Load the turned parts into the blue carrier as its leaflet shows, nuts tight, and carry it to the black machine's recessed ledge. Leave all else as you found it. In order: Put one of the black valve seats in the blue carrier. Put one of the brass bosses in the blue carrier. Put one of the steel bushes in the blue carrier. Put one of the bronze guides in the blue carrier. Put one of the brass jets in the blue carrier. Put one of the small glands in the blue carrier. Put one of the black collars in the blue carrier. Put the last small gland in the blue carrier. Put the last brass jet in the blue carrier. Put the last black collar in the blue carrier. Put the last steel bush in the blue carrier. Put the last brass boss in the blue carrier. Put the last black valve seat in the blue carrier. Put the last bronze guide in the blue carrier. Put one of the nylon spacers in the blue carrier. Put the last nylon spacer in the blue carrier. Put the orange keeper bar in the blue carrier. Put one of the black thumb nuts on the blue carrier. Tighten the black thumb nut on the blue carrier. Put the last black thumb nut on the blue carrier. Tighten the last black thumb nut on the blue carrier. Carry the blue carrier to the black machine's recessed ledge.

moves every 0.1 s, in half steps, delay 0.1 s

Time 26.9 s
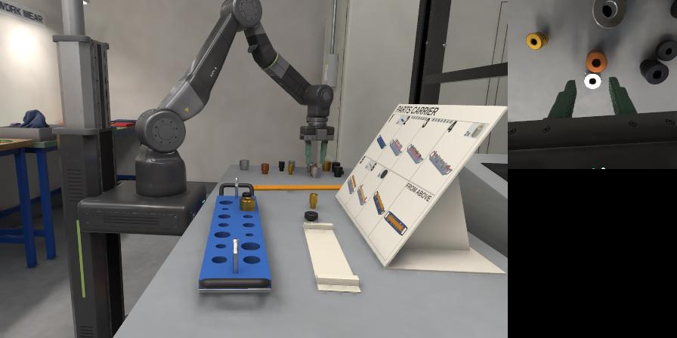C511 R555554545500600500597500525043e488435525

R498536498
R498522498
hold
hold
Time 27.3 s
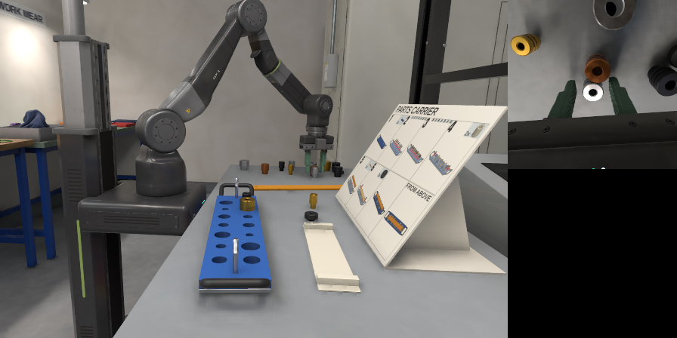C511 R555562545500600500597500525043e492439527

hold
R498498498500500500460
R498498498500500500460
R498498498500500500460
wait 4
R500498498500500500467
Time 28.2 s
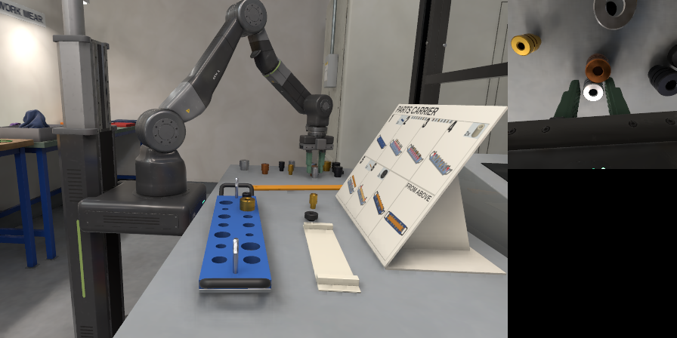C511 R555562545500600500597500525025e492439527

R498496498
R498478498
R498454498
R492428487
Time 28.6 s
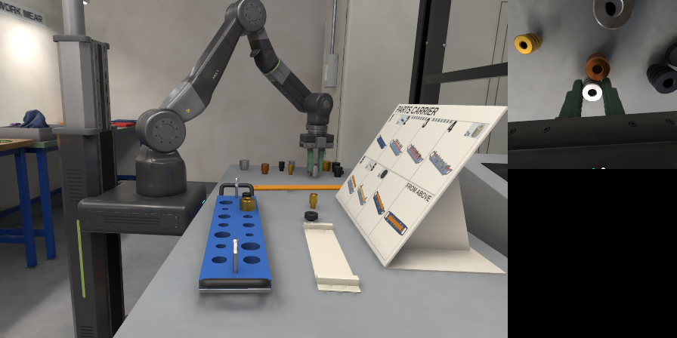C511 R555560545499600499597501525024e491438526

R485416470
R473430443
R462458421
R454480408500500500500
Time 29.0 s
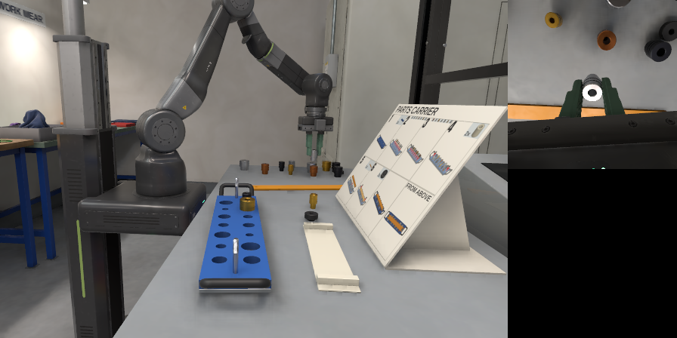C511 R551545536500600500597500525024e482430519

R453492404
R453496402
R453498402
R453498404
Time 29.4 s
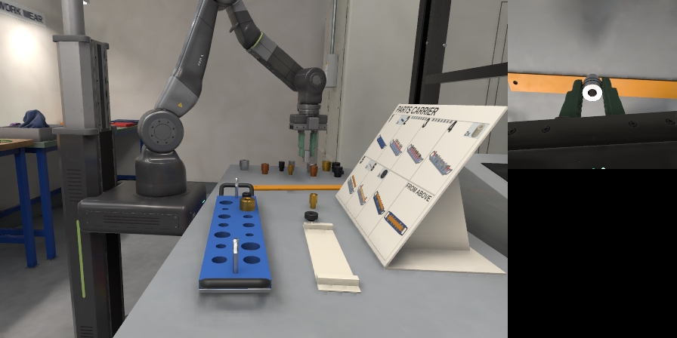C511 R542543516500600500597500525024e474424509

R451498404
R453498404
R453498404
R453500404
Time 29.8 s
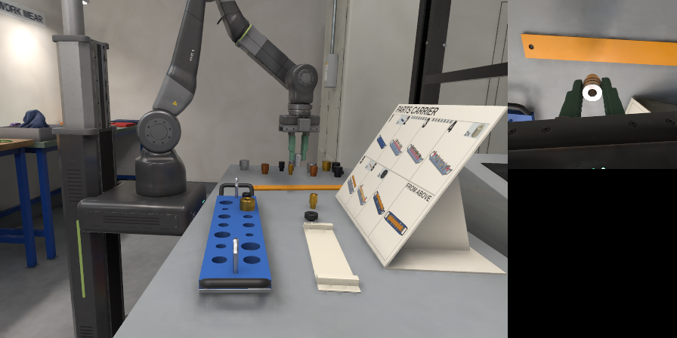C511 R532543495500600500597500525024e467420500

R453500404
R453498404
R453498404
R455498404
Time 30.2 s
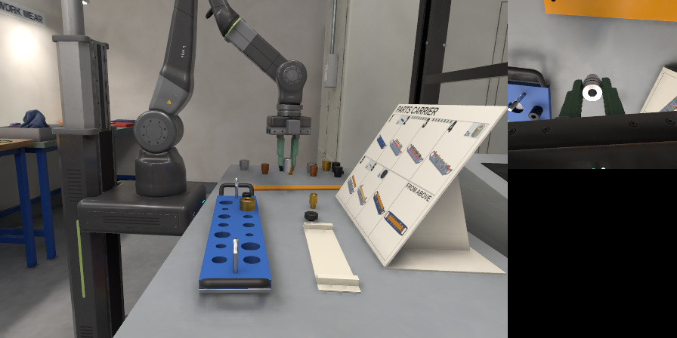C511 R522543474500600500597500525024e461418493

R455498404
R455498404
R453500404
R453500404
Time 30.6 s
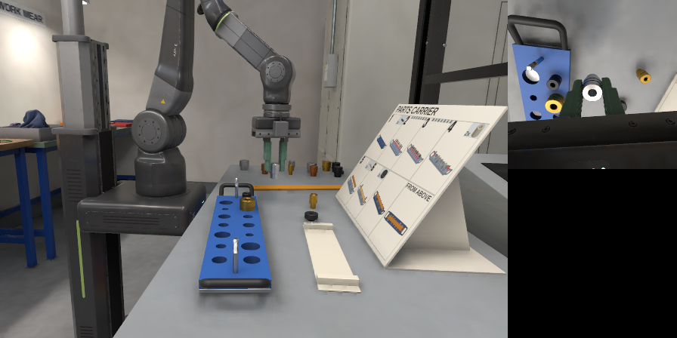C511 R512543454500600500597500525024e457418487

R455498404
R455500404
R457506405
R464524423
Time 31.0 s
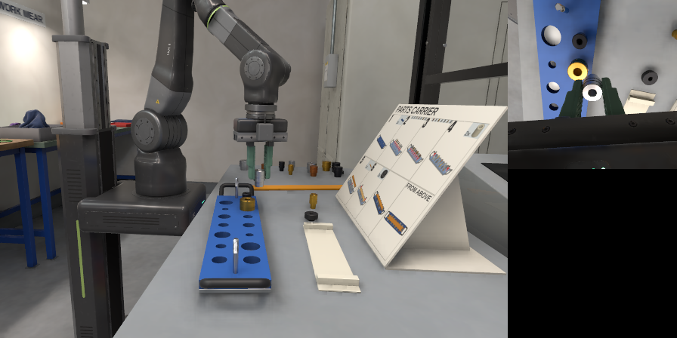C511 R503544435500600500597500525024e457418480

R473542441
R485548466
R494542487
R498524498
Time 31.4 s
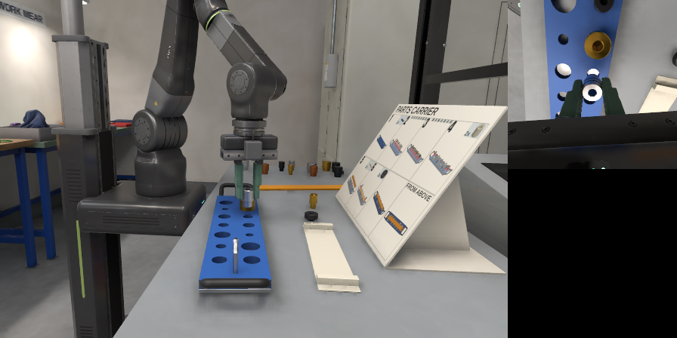C511 R497552422500600500597500525024e462421470

R500508500
hold
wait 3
R500498502
R501498504
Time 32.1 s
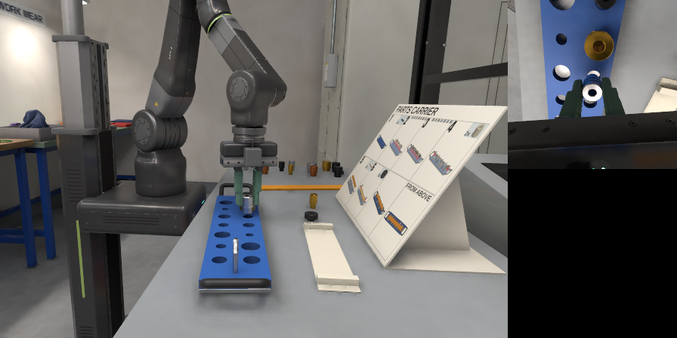C511 R497555422500600500597500525024e465422468

hold
hold
hold
R500502502
R500506502
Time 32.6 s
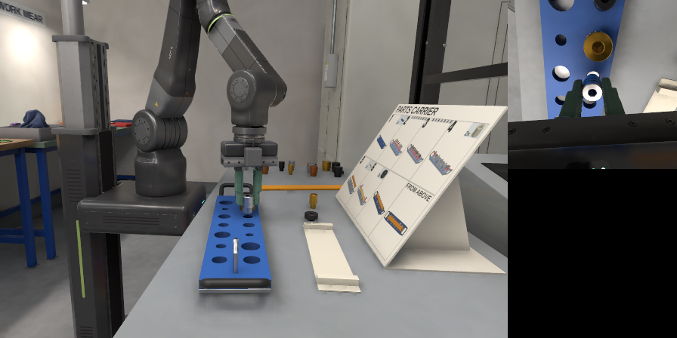C511 R497555422500600500597500525024e465422468

R500508502
R500508502
R498508502
R498508502
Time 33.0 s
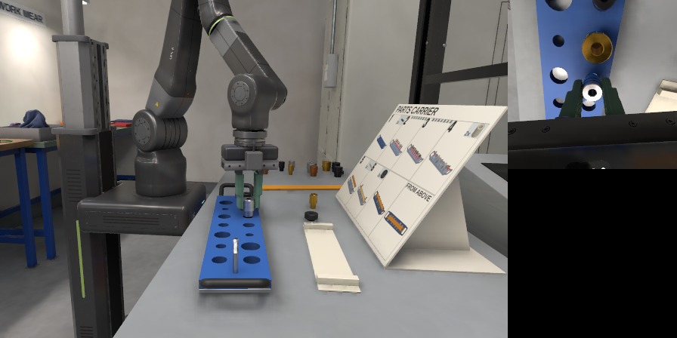C511 R498557422500600500597500525024e466423467

R498508500
R498510502
R500508502
R500506502
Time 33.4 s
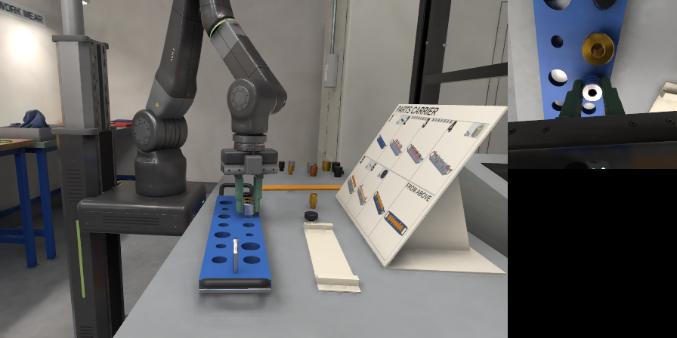C511 R498559422500600499597500525024e468424466

R498506502
hold
hold
hold
R498500502502500500515
